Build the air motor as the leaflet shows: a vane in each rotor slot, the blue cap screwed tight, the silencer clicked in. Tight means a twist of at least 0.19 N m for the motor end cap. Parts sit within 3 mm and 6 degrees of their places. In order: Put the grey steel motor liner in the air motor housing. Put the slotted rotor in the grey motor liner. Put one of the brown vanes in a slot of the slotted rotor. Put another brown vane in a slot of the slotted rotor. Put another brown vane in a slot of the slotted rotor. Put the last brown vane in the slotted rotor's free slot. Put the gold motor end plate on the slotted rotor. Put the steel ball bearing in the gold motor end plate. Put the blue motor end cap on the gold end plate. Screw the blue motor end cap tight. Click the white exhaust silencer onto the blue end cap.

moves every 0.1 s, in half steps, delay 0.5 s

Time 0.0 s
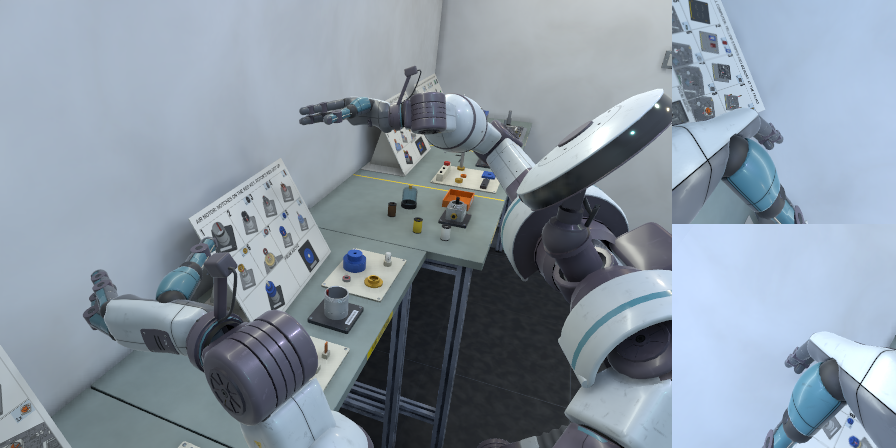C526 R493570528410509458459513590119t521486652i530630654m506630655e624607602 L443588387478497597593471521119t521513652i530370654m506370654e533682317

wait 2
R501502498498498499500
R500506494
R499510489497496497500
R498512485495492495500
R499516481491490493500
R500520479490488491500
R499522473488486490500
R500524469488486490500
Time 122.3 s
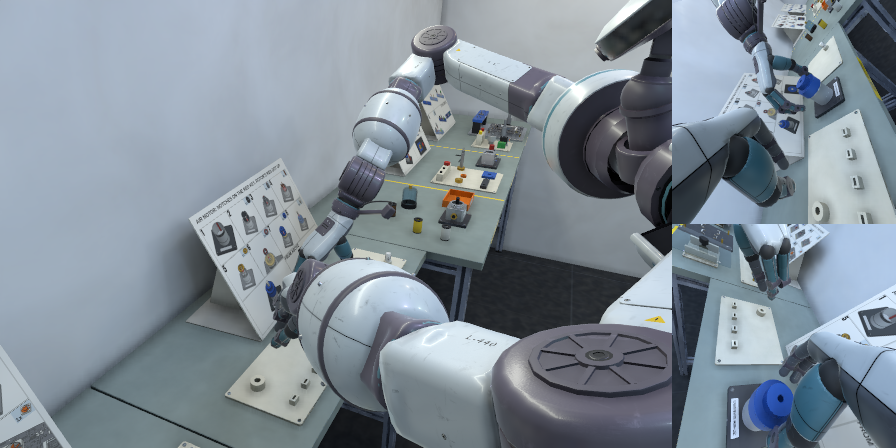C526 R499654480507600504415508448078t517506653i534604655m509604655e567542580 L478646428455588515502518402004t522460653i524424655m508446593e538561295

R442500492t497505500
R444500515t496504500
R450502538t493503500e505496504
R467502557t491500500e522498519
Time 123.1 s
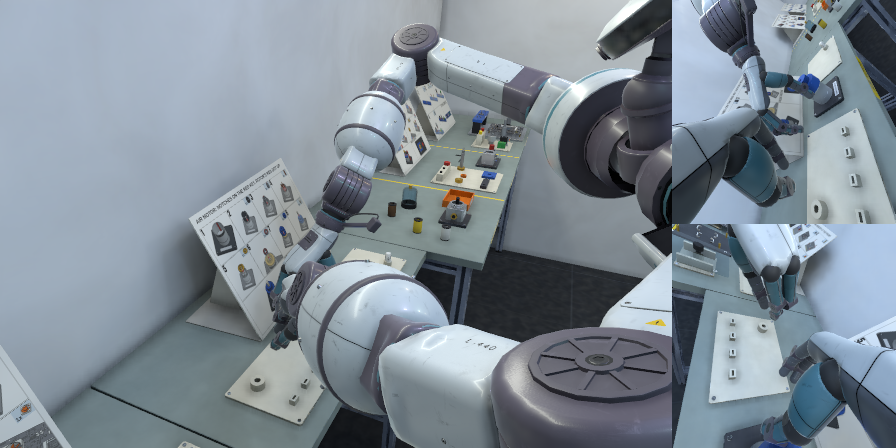C526 R490655466508600504415509449068t528516653i534604655m509604655e552541567 L478646428455588515502518402004t522460653i524424655m508446593e538560295

R564502510t505490500e544516537
R563500484t507494500
R551498465t508498500
R533502449t508502501
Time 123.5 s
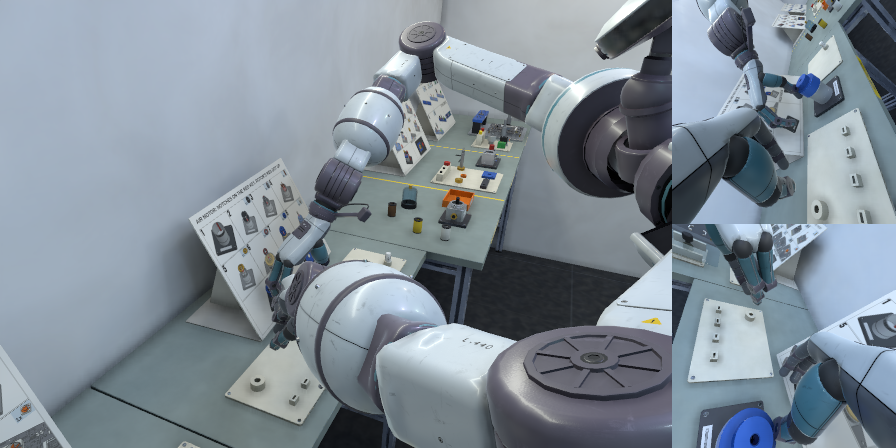C526 R487655477508600504415509448063t516521653i534604655m509604655e558540572 L478646428455588515502518402004t522460653i524424655m508446593e538560295

R510502441t506504501
R486502440t504506501
R466502451t501506500
R450500471t499506500
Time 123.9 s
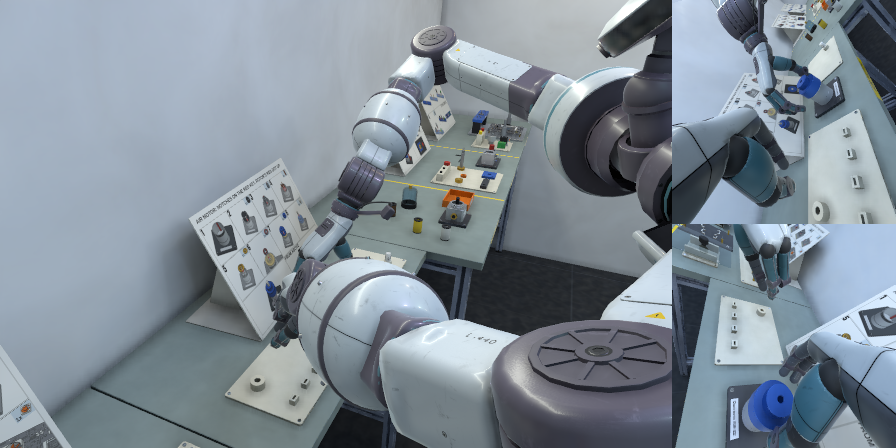C526 R499655480507600504415508448078t516506652i534604655m509604655e567542579 L478646428455588515502518402004t522460653i524424655m508446593e539560296

R442500492t497506500e472494473
R441500517t496504500e489494489
R452502538t493503500e505494504
R469500558t492499500e524492519
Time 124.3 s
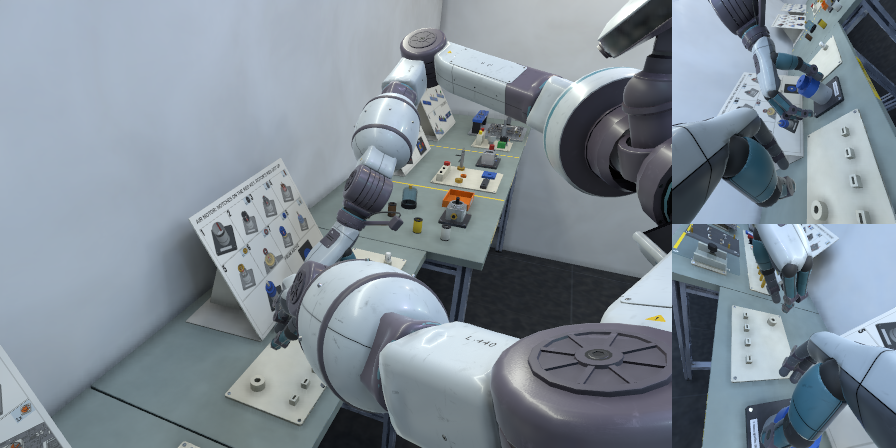C526 R501655467507600504415508448077t526507653i534604655m509604655e559543574 L478646428455588515502517402004t522460653i524424655m508446593e539560295

R492502566t491495500e538496534
R519504566t493490500
R541504555t497488500
R559504535t502486500
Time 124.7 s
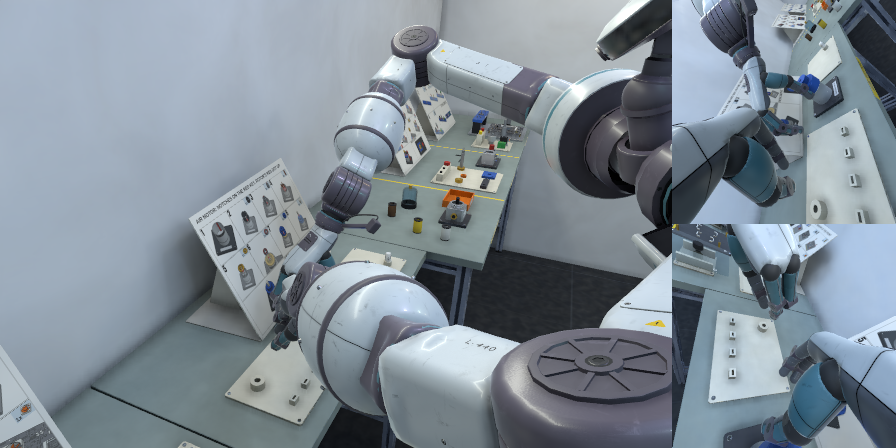C526 R490655466508600504415509449067t528516653i534604655m509604655e552542568 L478646428455588515502518402004t522460653i524424655m508446593e538561295

R569500513499500502500t504489500
R577494492495500509500t507493500
R569490482492500514500t507497500
R543496487493500510500t505500500
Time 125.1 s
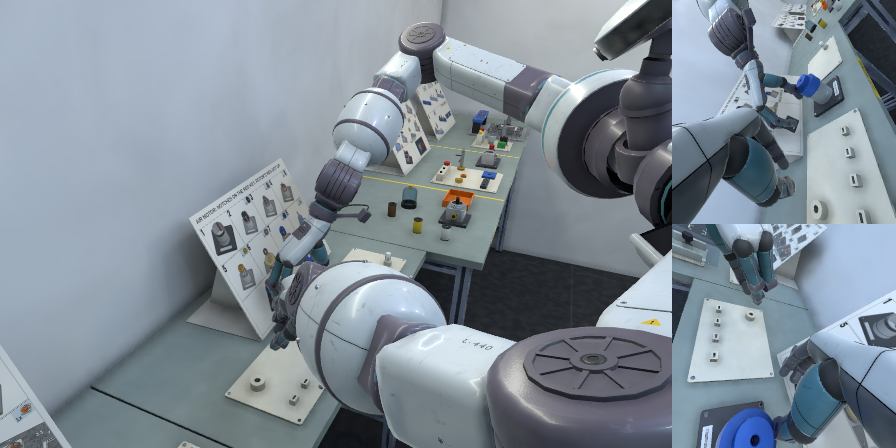C526 R488655478508600504415509448064t515519653i534604655m509604655e558540572 L478647428455588515502518402004t522460653i524424655m508446593e538561295

R516498496t502504500
R502502501t500505500
hold
Rt499503500
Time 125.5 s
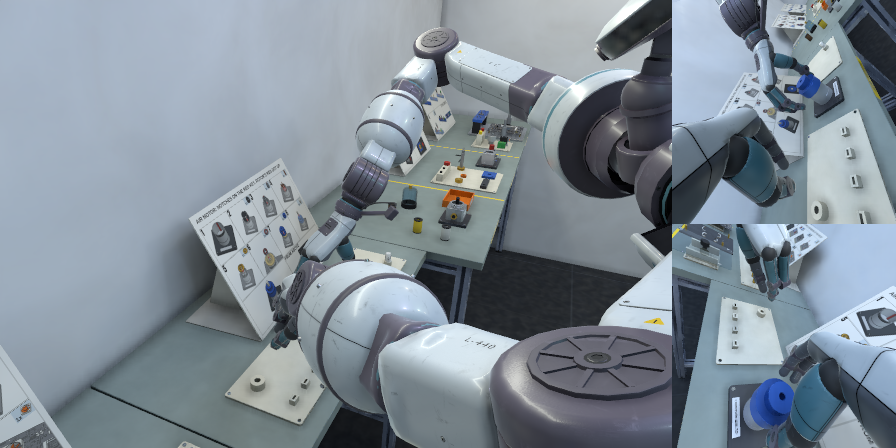C526 R502654480503600502415503448077t519506653i534604655m509604655e569543581 L478646428455588515502518402004t522460653i524424655m508446593e538561295

hold
R496502478504500495500
R488506447508500486500e419476442
R475506433508500486500e409478431
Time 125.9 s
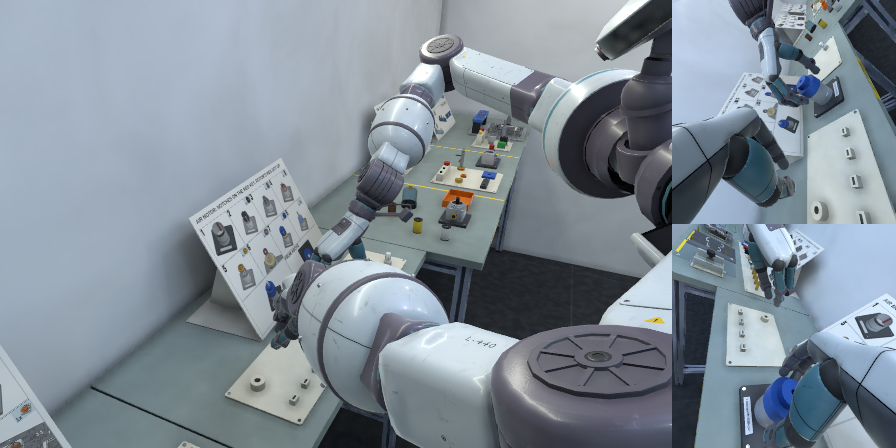C526 R505654479500600499415499448074t522510653i534604655m509604655e574548585 L478646428455588515502518402004t522460653i524424655m508446593e538561295

R463504438
R450496457
R445504482500500500500t497506501
R440500506
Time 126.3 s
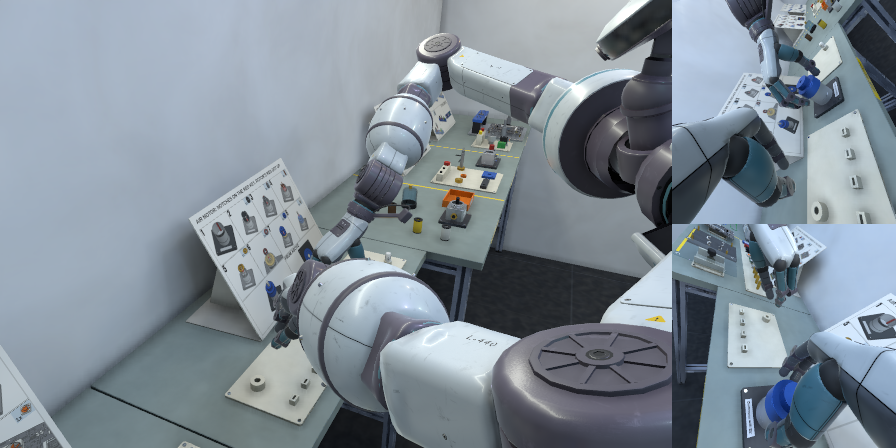C526 R505654476502600501415502448072t521512653i534604655m509604655e572547583 L478646428455588515502517402004t522460653i524424655m508446593e538561295

R442500529t495503500
R455502550t491501500
R476504564t490496499
R504504566t492493499e543502539
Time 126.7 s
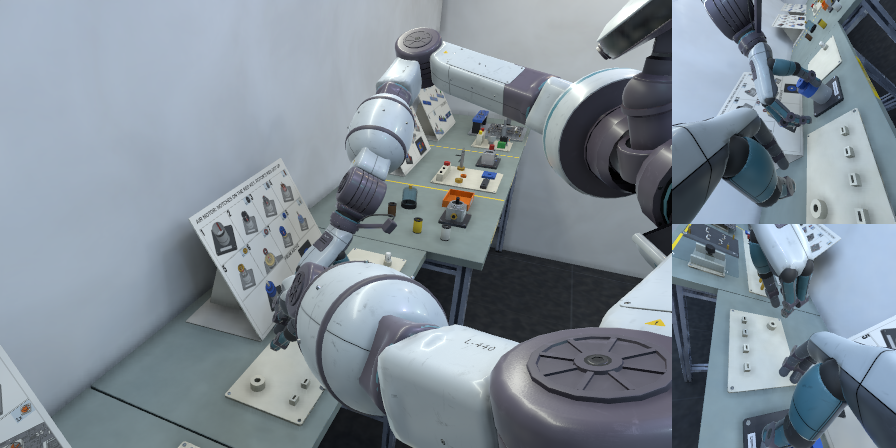C526 R498655464508600504415509448074t525509653i534604655m509604655e556543571 L478647427455588515502518402004t522460653i524424655m508446593e538560295

R530504562t496490499e552510546
R550502545t500487500e554516546
R562502524t504488500
R561498496t506492501
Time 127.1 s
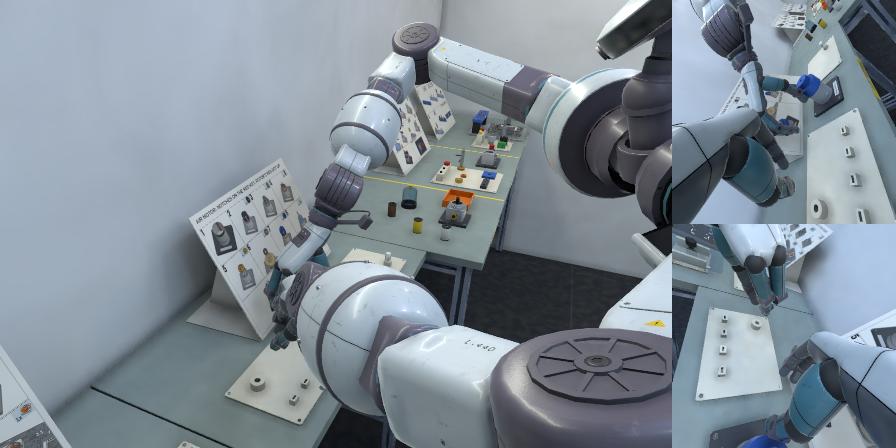C526 R488655468508600504415509449064t524520654i534604655m509604655e553540568 L478646428455588515502518402004t522460653i524424655m508446593e539560295

R557498474t508496501
R540500455t507500501
R520502443t506503500
R496502441t503505500
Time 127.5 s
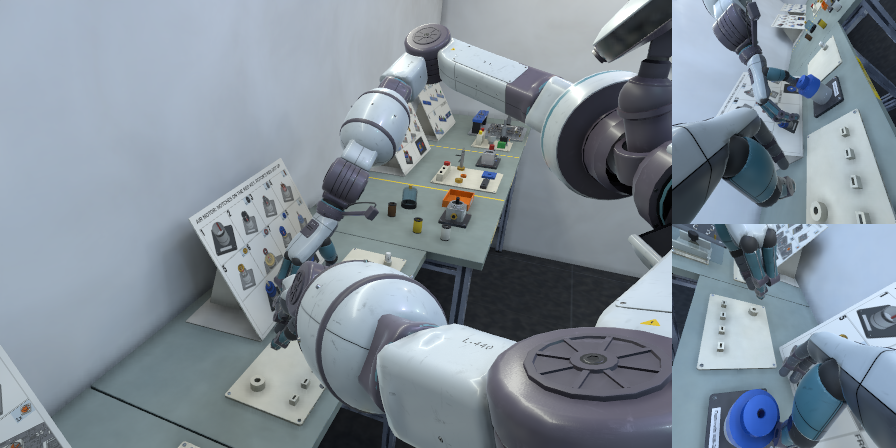C526 R493656481508600504415509448072t513512652i534604655m509604655e562541576 L478646428455588515502517402004t522460653i524424655m508446593e538561295

R476500445t502506500
R457500461t500506500
R443500480t498506500e465498467
R441500504
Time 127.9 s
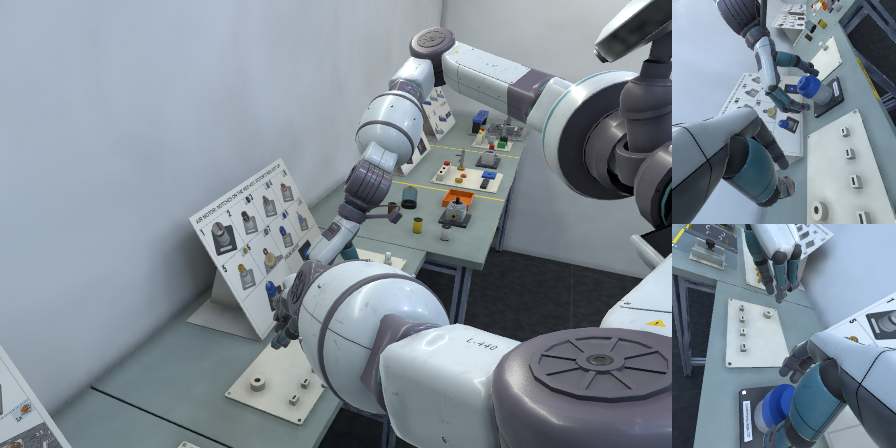C526 R503655475507600504415508448079t521505653i534604655m509604655e566543579 L478646428455588515502518402004t522460653i524424655m508446593e538561295

R444500528t495503500
R459506549t493501500
R478504564t491497500
R506506568t492493500
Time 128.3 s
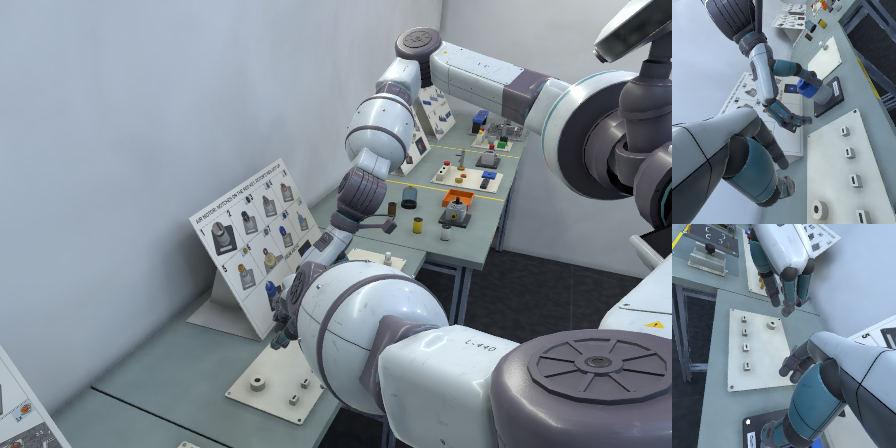C526 R498655465508600504415509448074t526510653i534604655m509604655e555543571 L478646428455588515502517402004t522460653i524424655m508446593e538561295

R530506564t495489500
R552504546t499486500
R564502524t504487500e554522546
R572498502496500507500t506491500
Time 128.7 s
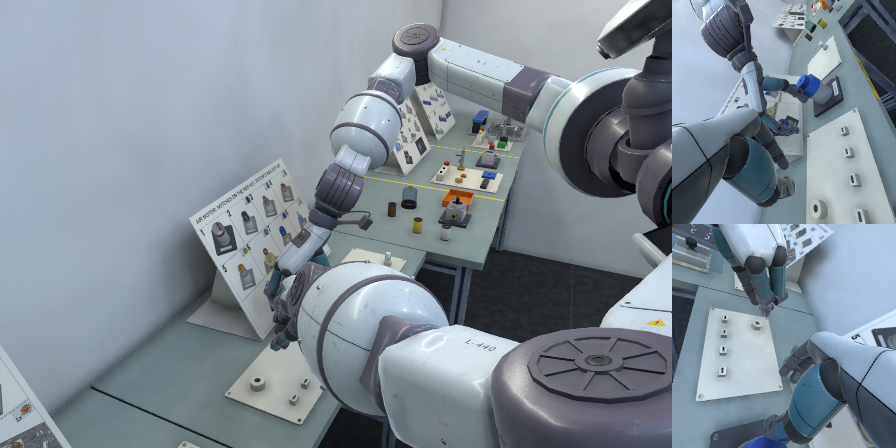C526 R487655469508600504415509448063t524520653i534604655m509604655e553541568 L478646427455588515502518402004t522460653i524424655m508446593e539560295

R577492484492500514500t508496501
R558492485492502512500t507500501
R526494495t503504500
Rt500505500
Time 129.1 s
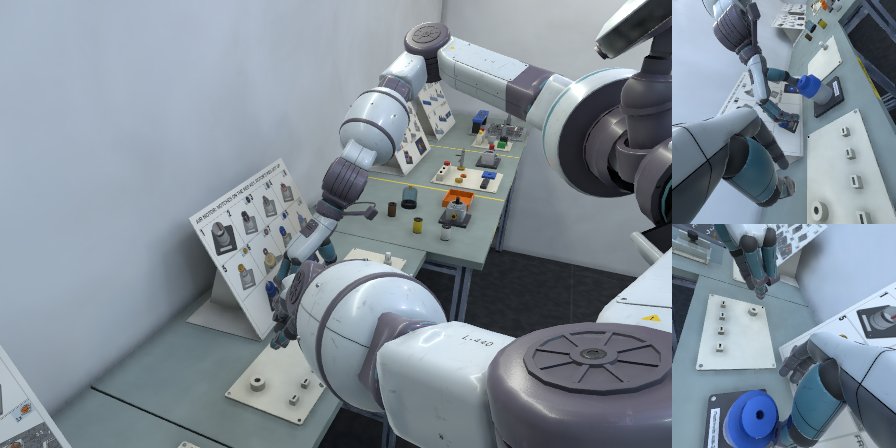C526 R493655481508600504415509448072t514512653i534604655m509604655e562540575 L478646428455588515502517402004t522460653i524424655m508446593e538560296

Rt499505500
hold
hold
R495506467504500493500
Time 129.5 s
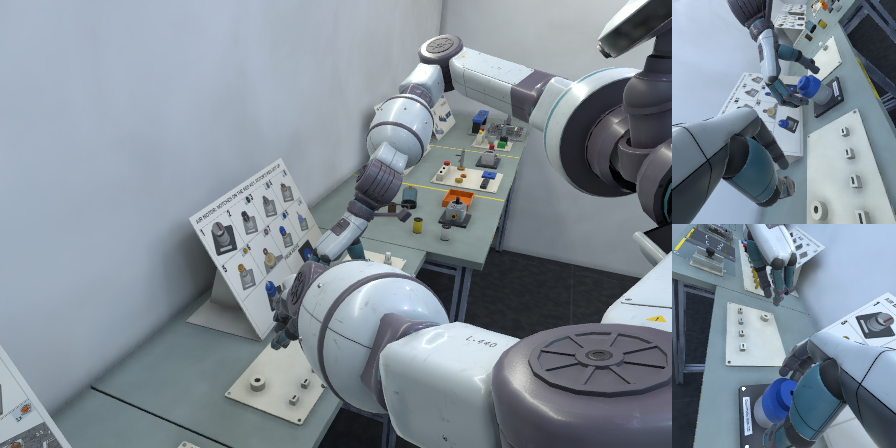C526 R506654479500600499414500448078t522506653i534604655m509604655e574548585 L478646428455588515502518402004t522460653i524424655m508446593e539560295

R484510437508500486500
R470508429508500488500
R458504443
R450500465
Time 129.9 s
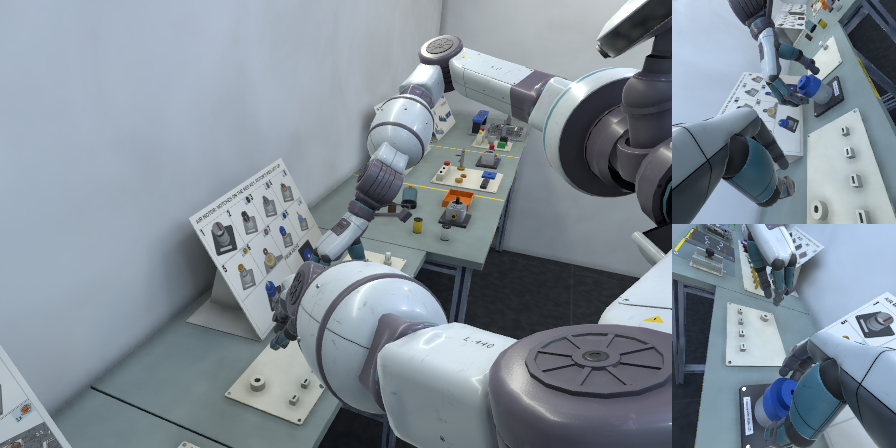C526 R505654479500600499414500448073t521511653i534604655m509604655e574548585 L478646428455588515502518402004t522460653i524424655m508446593e538560295

R443498488t497505500e469494470
R442498515t497504500e487492486
R445500534t494503500e502490501
R460502555t489503499e517492513
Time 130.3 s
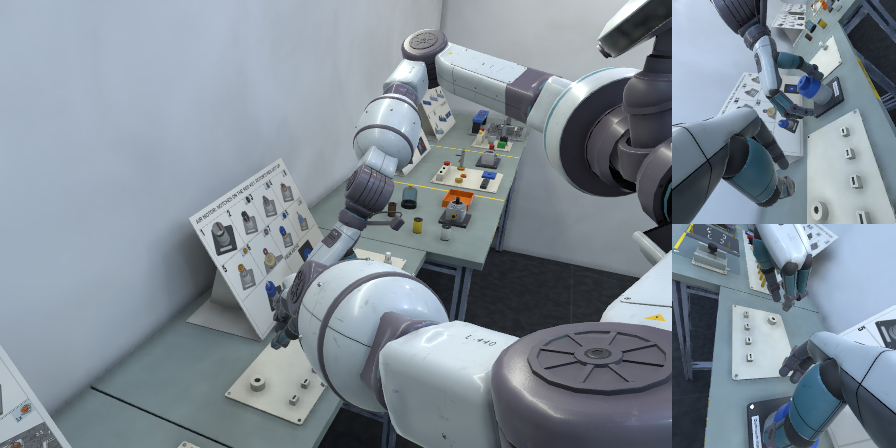C526 R502656468508600504415509449076t523508653i534604655m509604655e560544575 L478646428455588515502517402004t522460653i524424655m508446593e539560296

R481504567t487498499e535492531
R509504571t486492499e548500543
R534504565499496502500t488486500e557506549
R558508545t494483500
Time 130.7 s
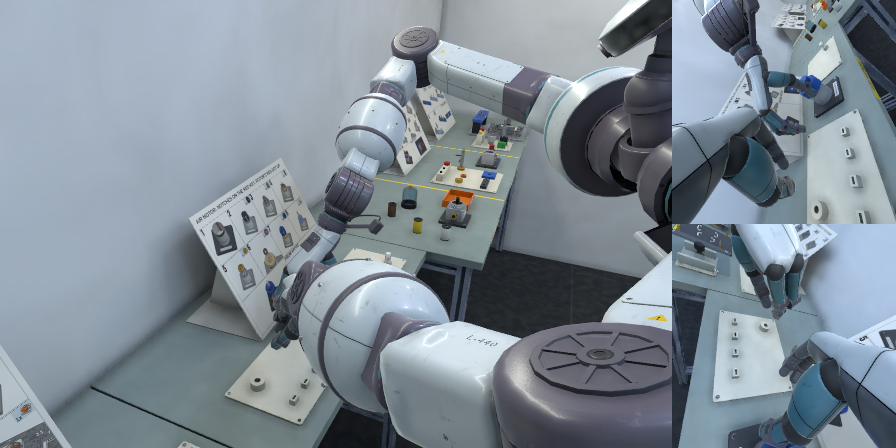C526 R493655465508600504414509449072t529511654i534604655m509604655e553542568 L478646428455588515502518402004t522460653i524424655m508446593e539560295

R567498519t501483500
R574496496495500509500t504489500
R571490483492500514500t506494500
R547492488493500510500t506503501
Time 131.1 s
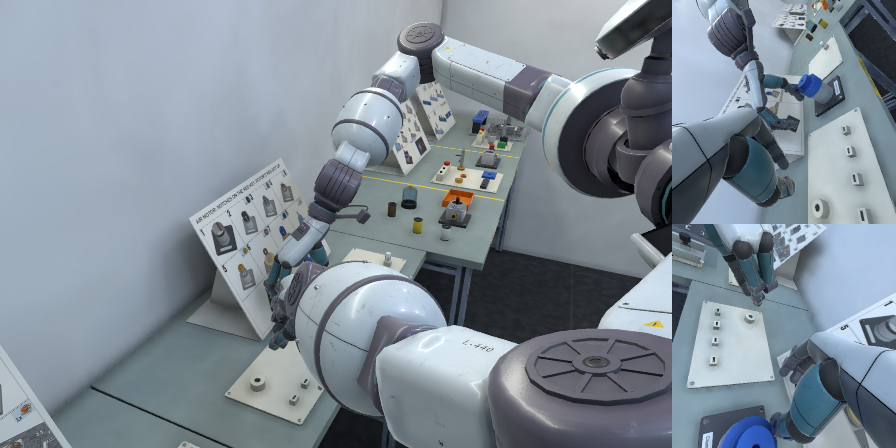C526 R488655477508600504414509449059t516525652i534604655m509604655e557540572 L477647428455588515502518402004t521460653i524424655m508446593e539560295

Rt505506501
Rt503507501
R498502499500500500500
R501502498
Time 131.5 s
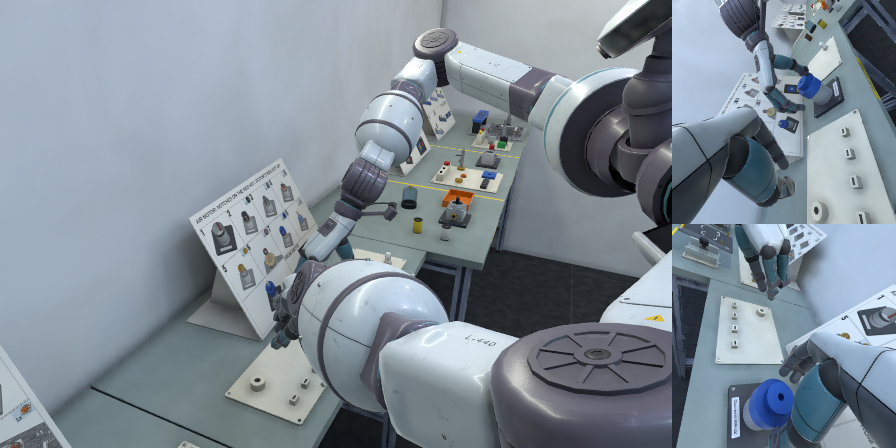C526 R502655480503600502415504448078t515505652i534604655m509604655e569544581 L478646428455588515502518402004t522460653i524424655m508446593e538560296

hold
Ri500498500m500498500
Rt500504500i500495500m500495500
Rm500495500
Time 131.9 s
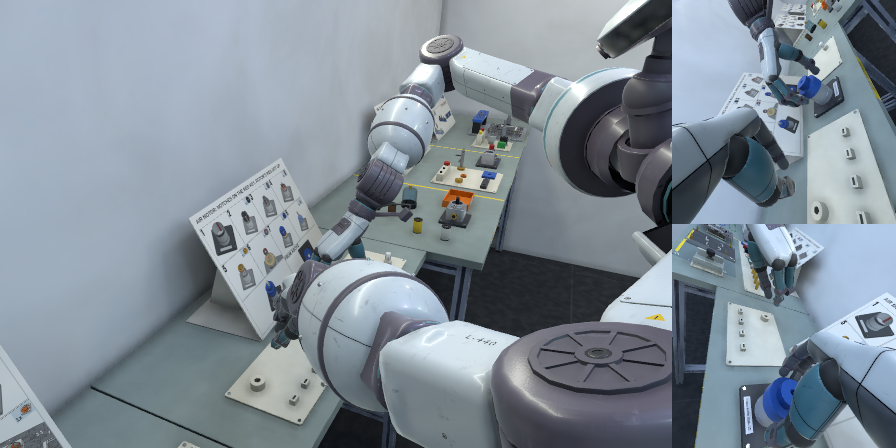C526 R505654479500600499415500448073t521511653i534604655m509604655e574548585 L478646428455588515502517402004t522460653i524424655m508446593e539560295

Rt500504500i500495500m500495500
Rt500504500i500495500m500495500
Rt500504500i500495500m500495500
Rt500504500i500495500m500499500
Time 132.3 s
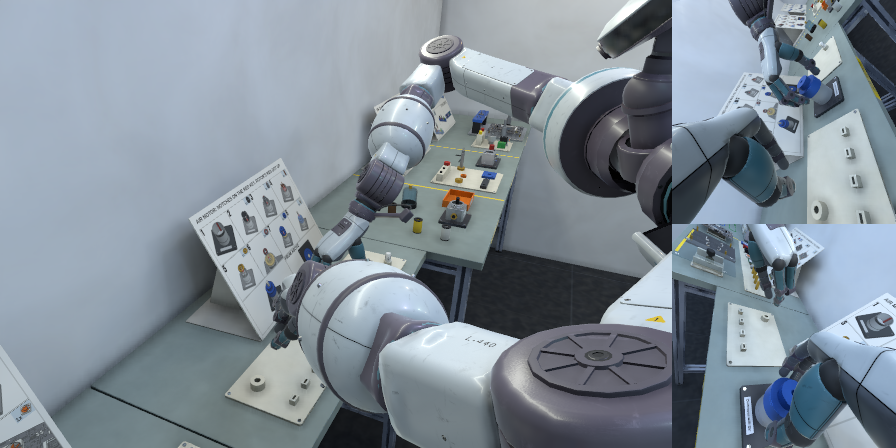C526 R506654478500600499415500448071t521512653i534603655m509603655e574548585 L478646428455588515502518402004t522460653i524424655m508446593e538560295

Rt500499500i500495500
Ri500495500
Rt500508499i499497500m500495499
Rt501518498i499493499m500491498
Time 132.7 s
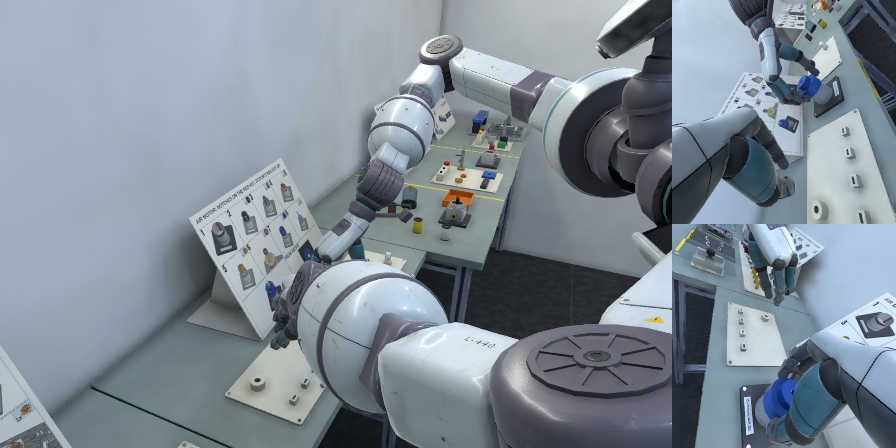C526 R506654478500600499415500448061t521516653i534598655m509597655e574548585 L478646428455588515502518402004t522460653i524424655m508446593e538560295

Rt502525496i498489498m499488497
hold
Rt502524496i499487498m499486497
Rm500486497
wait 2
R500498500500512500500
R499498502500524500500e493508496
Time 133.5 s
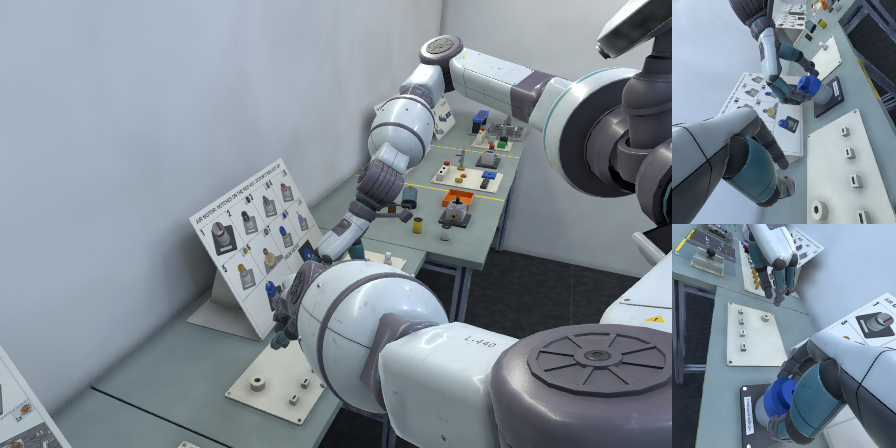C526 R506654478500600499415500448053t521520653i534592655m508595655e574548585 L478646428455588515502518402004t522460653i524424655m508446593e538560295

R499498502500528500500e488500492
R499498502500530500500
R499498502502530501500e479492486
R499498504502530501500e472480480
R499498504502522501500t507524495
R499498504500516500500
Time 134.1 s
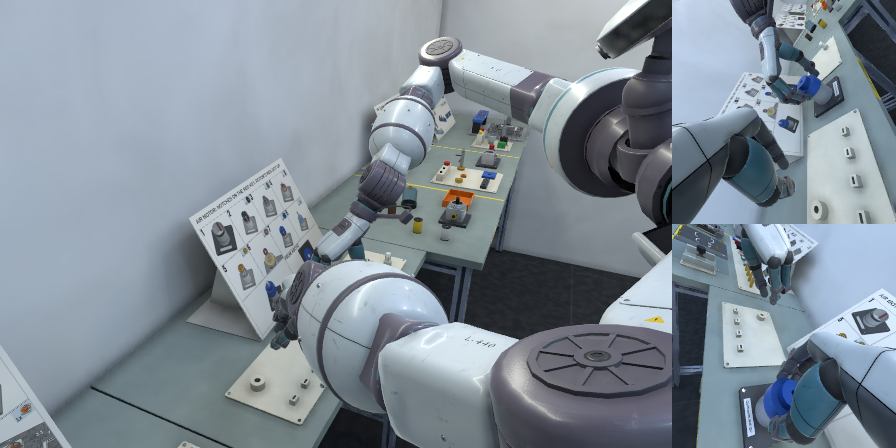C526 R506654478500600499412500453053t520520653i535592655m509595655e573549585 L478646428455588515502518402004t522460653i524424655m508446593e538560295

R500500500500498500500t510524496i496488497
hold
Rt511525496
hold
